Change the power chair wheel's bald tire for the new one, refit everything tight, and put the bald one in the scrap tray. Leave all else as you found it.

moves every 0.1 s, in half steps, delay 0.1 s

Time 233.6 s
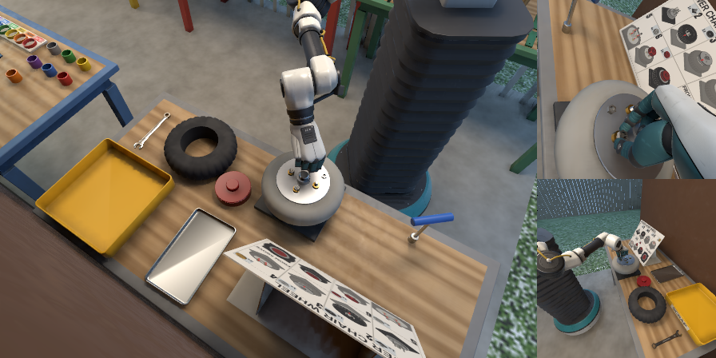C559 R523687371500600500532500405001t515535624i516558625m507544567r491541558l479540553e523634472

hold
Rt501512496m500500497
R502494498m500500497r499501499l500501499
hold
hold
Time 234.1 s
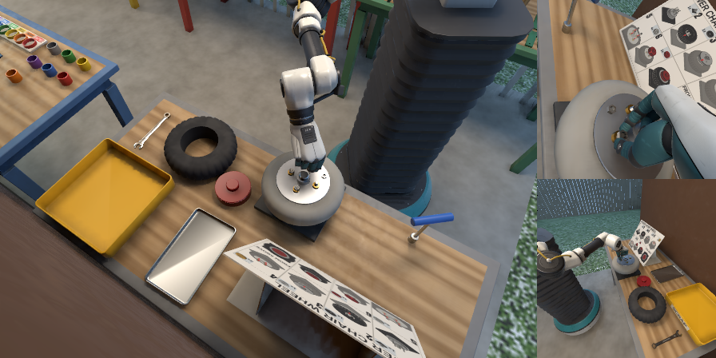C559 R523687371500600500532500405001t515535624i516558625m507544564r490542557l479541552e523634472

R504494500500480500500
R504492500500462500500
R504492498500454500500
R506492499500454500500
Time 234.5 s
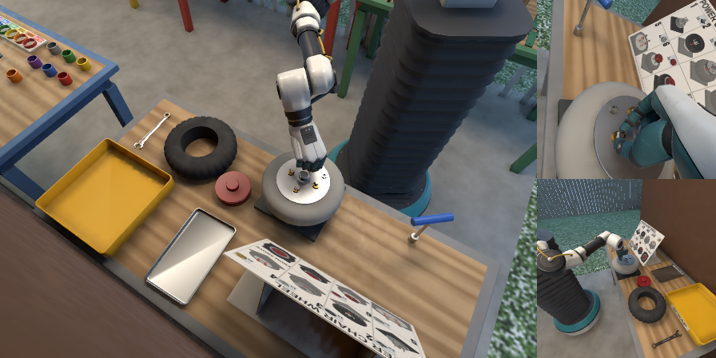C559 R523687371500600500548500412001t516535624i516558625m507544563r490542556l478541551e523633468

R506492499498454500500
R504494500500454500500
R504496500500454500500
R504498500500454500500
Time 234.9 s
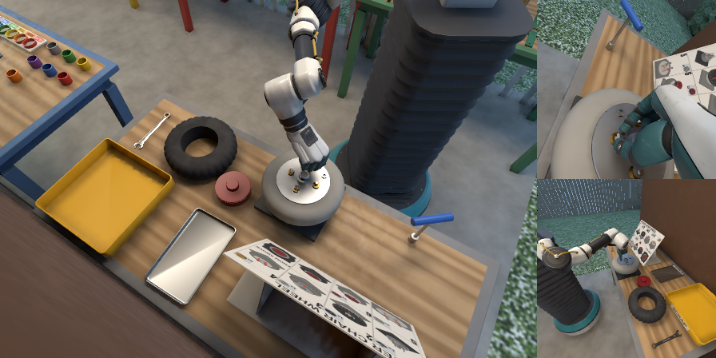C559 R523686371500600500575500434001t515535624i516557625m507544563r490542556l478541551e525634460

R502498500502454500500
R502498500502454500500
R502498502500454500500
R504498502500458500500
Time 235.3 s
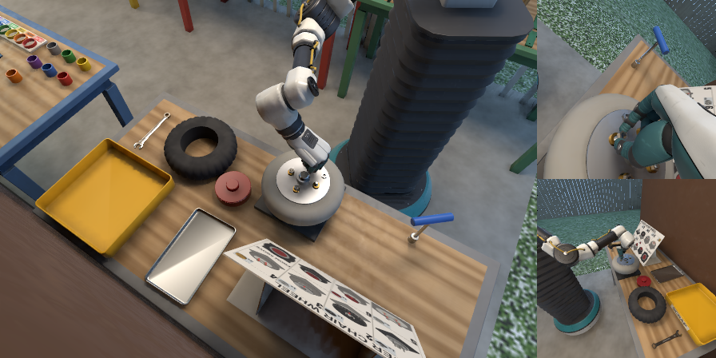C559 R523686370500600499594499467001t515535624i516557625m507544563r490542556l478541551e530635449

R504496502502468500500
R502494502502480500500
R502492502500488502500
R502490502500490502500
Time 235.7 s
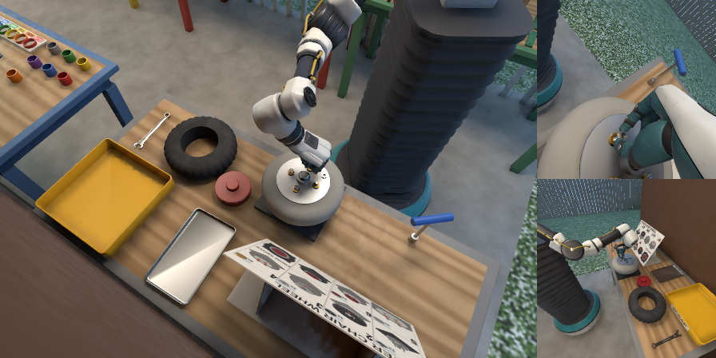C559 R523686371500600500599500483001t515535624i516557625m507544563r490542556l478541551e532635443

R502484500500492500500
R502482502
R502488502500498500500
hold
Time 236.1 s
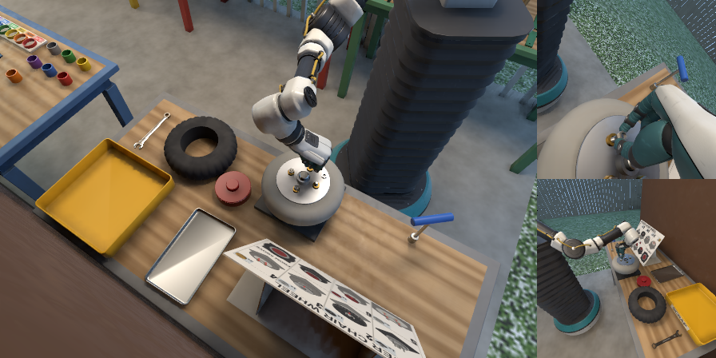C559 R523683371500600500599500488001t515535624i516557625m507544563r490542556l478541551e532635441

hold
hold
R480498516500488500500
R460502530500476500500
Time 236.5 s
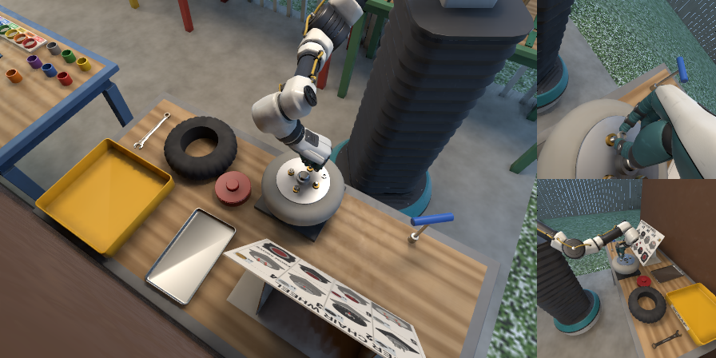C559 R522683372500600500600500492001t515535624i516557625m507544563r490542556l478541551e532634441

R460512530500478500500
R475524521500486500500
R491520511500492502500
R501510506
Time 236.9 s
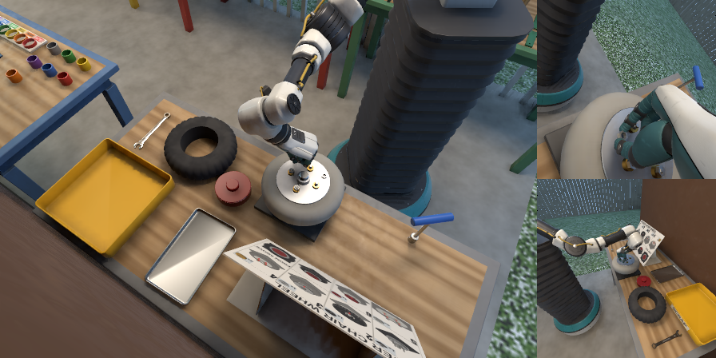C559 R515688376500600500600500504001t515535624i516557625m507544563r490542556l478541551e533633438

R504502502
hold
hold
hold
hold
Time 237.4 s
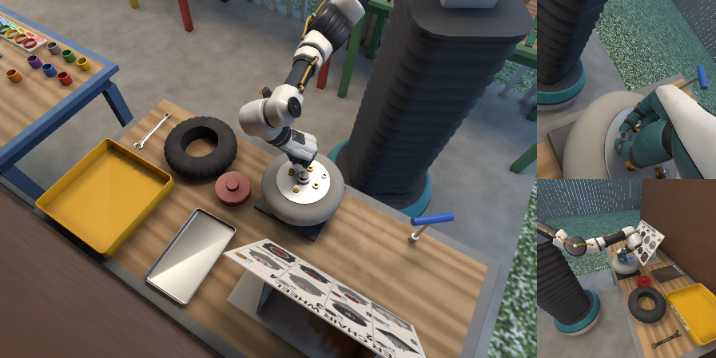C559 R515688376500600500600500505001t515535624i516557625m507544563r490542556l478541551e533633438

Rt501506498i501494498
Rt500499500i500499500
Rt500498500i500502500
Rt500496500i499505500
hold
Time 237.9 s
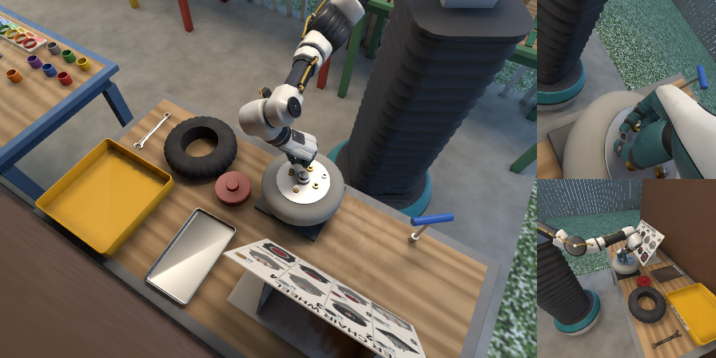C559 R515688376500600500600500504004t514532624i516559625m507544563r490542556l478541551e533633438

hold
R504498502
Ri500502500
hold
Ri500502501
Ri500502501
R504496502
Ri499502500
R502496502t500501500
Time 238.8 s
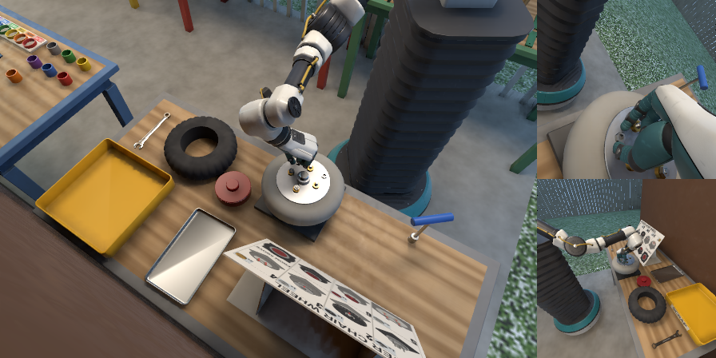C559 R515688376500600500600500504008t514530624i515563625m507544563r490542556l478541551e533633438

hold
hold
R502472502500504500500
R500450502500510500500
R498458500500530500500t500499500m500498503r500500503l500499503
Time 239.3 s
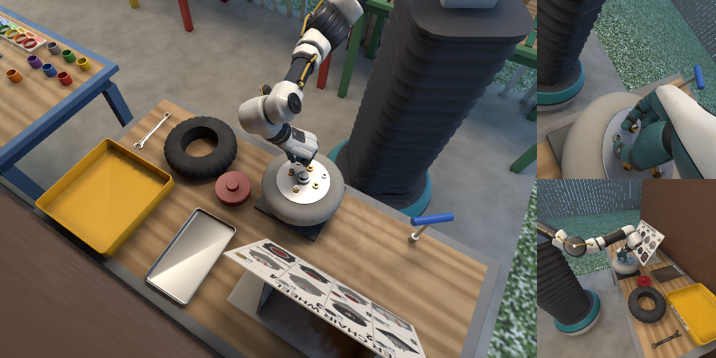C559 R515684376500600500600500501008t514531624i515564625m507544563r490542556l478541551e530632440

R496476496500552500500m500499507r500499504
R496488496500564500500m500500505r500497505l501497504
R496494496498564500500m500500504r500499505l501499505
R499496494498564500500m499502504r500500504
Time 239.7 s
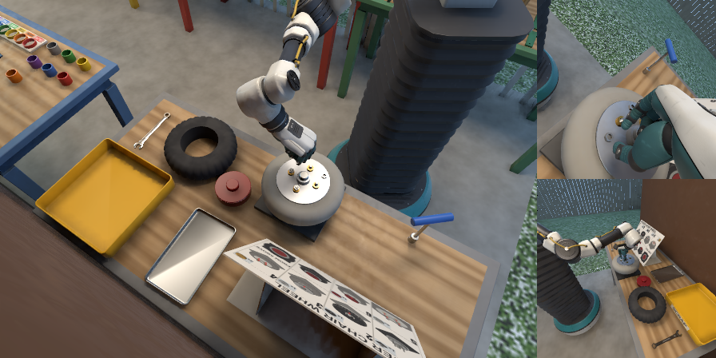C559 R514681375499600501591501460009t514530624i515564625m507543568r490540562l479538556e523629454

R499496492498564500500r500501503
R497496492498564500500m499501504r500500502l500500502
R497498492498564500500m500500502r500500502
R495498491498564500500m500500502
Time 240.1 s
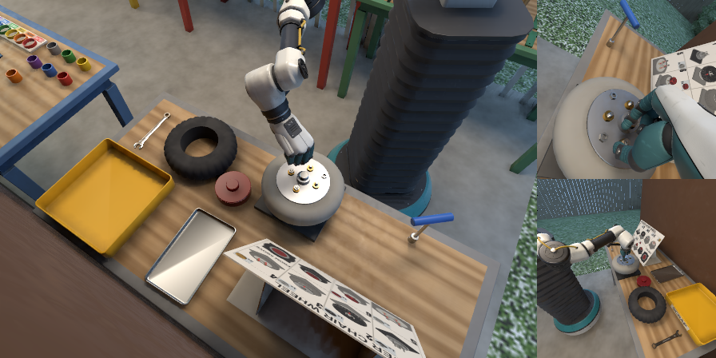C559 R513681373500600500558500419009t514530624i515564625m506544573r490540565l479539559e517624466

R495498491498564500500m500500501r500500501
R495500491500564500500m500500501
R497500492500564500500
R499500492500564500500
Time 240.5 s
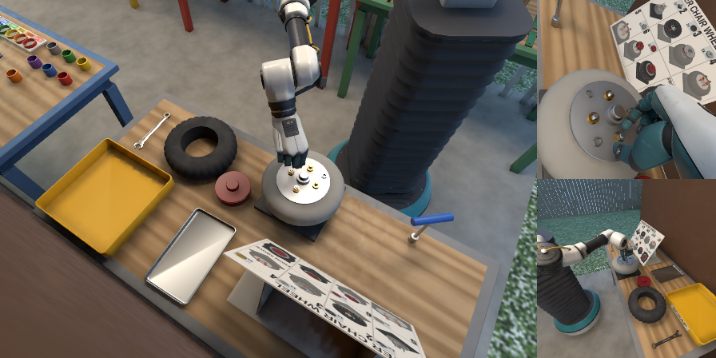C559 R511681371500600500514500401009t514530624i515564625m506544574r490540566l479539560e517624473

R497500492500564500500
R497500492500564500500
R497500492500564502500
R497500492500566502500
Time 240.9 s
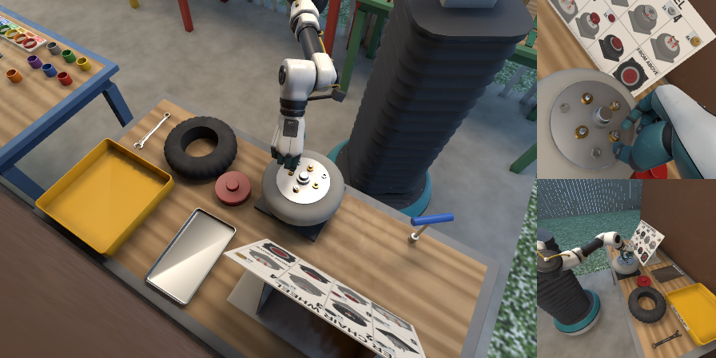C559 R510682369500600500467500406009t514530624i515564625m506544574r490540566l479539560e524635473

R497500490500562502500
R499498494502538500500
R502498498502514500500
hold
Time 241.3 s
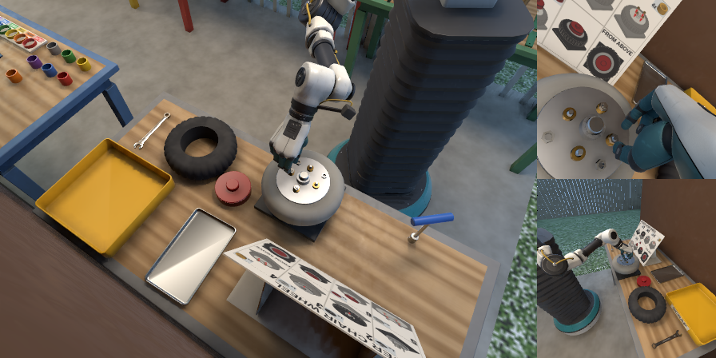C559 R510682368500600500446500416009t514530624i515564625m506544574r490540566l479539560e532643469

hold
hold
R502498500
R502504498
